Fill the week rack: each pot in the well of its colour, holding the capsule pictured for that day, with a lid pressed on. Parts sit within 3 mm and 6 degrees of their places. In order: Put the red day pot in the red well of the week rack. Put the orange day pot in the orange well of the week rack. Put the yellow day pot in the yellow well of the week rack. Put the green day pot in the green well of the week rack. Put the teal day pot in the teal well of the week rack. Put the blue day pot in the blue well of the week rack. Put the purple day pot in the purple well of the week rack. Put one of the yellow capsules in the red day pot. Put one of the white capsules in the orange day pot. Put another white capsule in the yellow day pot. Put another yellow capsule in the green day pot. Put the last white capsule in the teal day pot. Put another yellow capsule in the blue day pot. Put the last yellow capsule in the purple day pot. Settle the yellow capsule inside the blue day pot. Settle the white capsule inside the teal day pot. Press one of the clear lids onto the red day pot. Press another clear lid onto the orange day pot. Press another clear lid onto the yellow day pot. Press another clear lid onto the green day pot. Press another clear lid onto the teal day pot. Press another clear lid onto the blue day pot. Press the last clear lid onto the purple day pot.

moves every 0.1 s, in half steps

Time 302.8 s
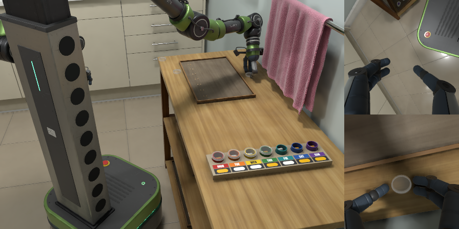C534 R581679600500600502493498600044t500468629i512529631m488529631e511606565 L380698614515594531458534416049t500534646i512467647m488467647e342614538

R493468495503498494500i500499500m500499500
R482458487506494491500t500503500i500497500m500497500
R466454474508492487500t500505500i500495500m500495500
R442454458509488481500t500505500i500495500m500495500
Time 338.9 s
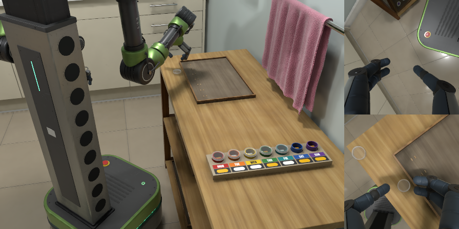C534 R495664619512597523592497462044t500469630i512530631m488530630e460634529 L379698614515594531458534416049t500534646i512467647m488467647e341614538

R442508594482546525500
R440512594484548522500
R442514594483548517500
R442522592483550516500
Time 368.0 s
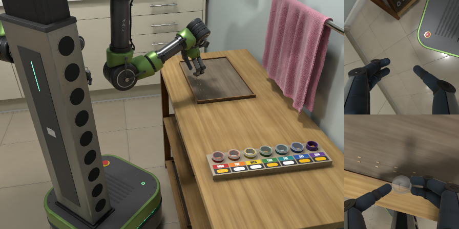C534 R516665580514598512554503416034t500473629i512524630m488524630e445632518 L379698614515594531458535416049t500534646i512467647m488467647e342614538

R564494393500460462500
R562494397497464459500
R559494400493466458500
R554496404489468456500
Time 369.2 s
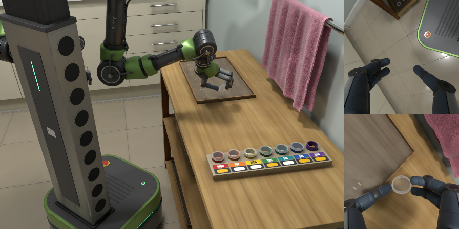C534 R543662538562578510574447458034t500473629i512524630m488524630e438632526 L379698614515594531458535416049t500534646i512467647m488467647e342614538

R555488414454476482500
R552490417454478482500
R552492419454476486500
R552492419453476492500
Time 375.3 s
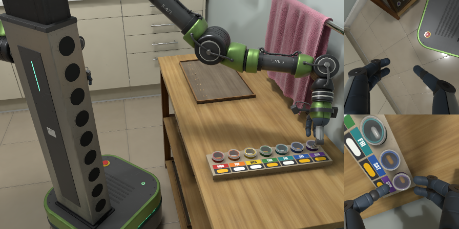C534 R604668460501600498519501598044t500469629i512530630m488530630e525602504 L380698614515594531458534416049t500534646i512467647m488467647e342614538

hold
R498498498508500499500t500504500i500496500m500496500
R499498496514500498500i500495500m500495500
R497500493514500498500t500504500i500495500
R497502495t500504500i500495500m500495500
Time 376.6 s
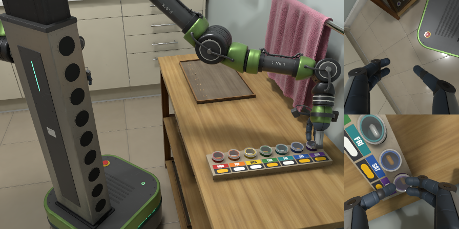C534 R604670460502600505519495598018t500480629i512515630m488515630e526601502 L380698614515594531458535416049t500534646i512467647m488467647e342614538

R498496502t500498500i500496500m500496500
R498492502i500507501m500507501
R498486502i500510501m500509501
R498482502
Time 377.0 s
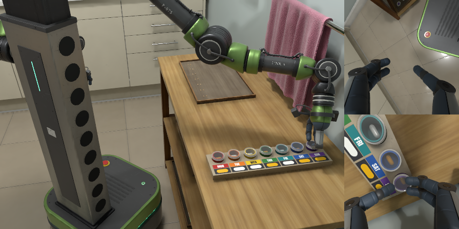C534 R604670460502600505519495598022t500479629i512517631m488518631e525601502 L380698614515594531458534416049t500534646i512467647m488467647e342614538

R498484502t500491501i500512500m500512500
R498488502i500510500
Rt500492500
hold
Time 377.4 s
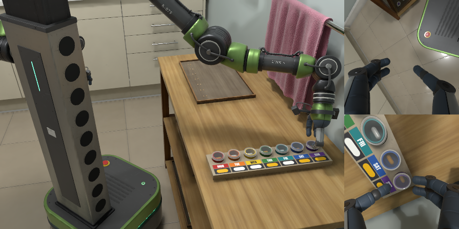C534 R604668460502600505519495598041t500470630i512529631m488528631e525601502 L380698614515594531458534416049t500534646i512467647m488467647e342614538

R498496500
hold
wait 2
R498490500
R498480500
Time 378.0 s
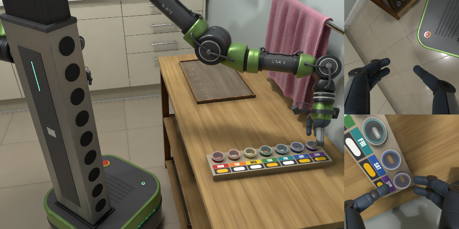C534 R604667460502600505519495598044t500469629i512530631m488529631e525601502 L380698614515594531458534416049t500534646i512467647m488467647e342614538

R495464495
R488452488500502500500
R470442473500506502500
R452434460500510502500t500496503i500504502m500505502
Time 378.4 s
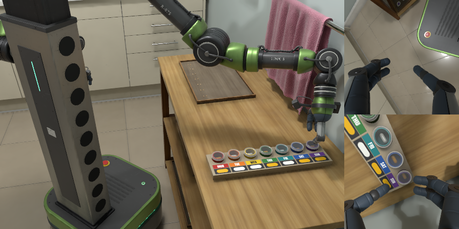C534 R602660458501600505521495598044t500469629i512530631m488530631e524602502 L380698614515594531458534416049t500534646i512467647m488467647e342614538

R445418467500510502500t500488513i500512513m500513513
R449404488t500487515i500516515m500516515
R464408520502500500500
R478422545502494500500t500493505i500506504m500506504
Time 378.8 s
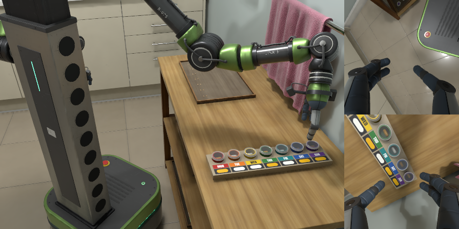C534 R595647456502600505524495597074t500455644i512547646m488546646e520606501 L380698613515594531458535416049t500534646i512467647m488467647e342614538

R491450555500492500500
R499472553500492500500
R502488537500494500500
hold
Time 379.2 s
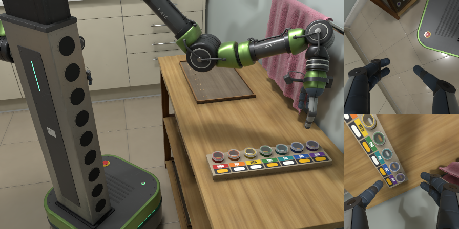C534 R594643463501600505520495598079t500451646i512548646m488548646e518608504 L380698614515594531458534416049t500534646i512467647m488467647e342614538

hold
R499498504
hold
hold
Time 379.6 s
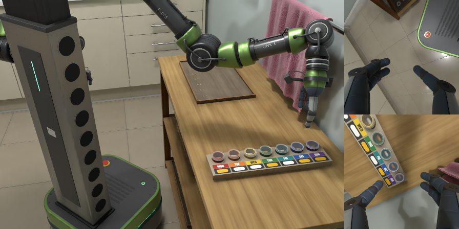C534 R595643464501600505519494598079t500451646i512548646m488548646e519608505 L380698613515594531458535416049t500534646i512467647m488467647e342614538

hold
hold
hold
hold
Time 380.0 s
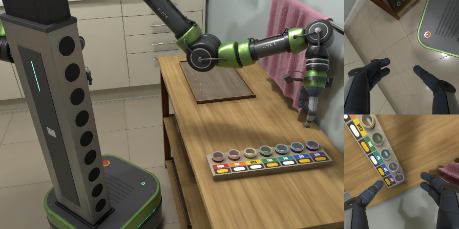C534 R595643464501600505519494598079t500451646i512548646m488548646e519608505 L380698614515594531458534416049t500534646i512467647m488467647e342614538

done
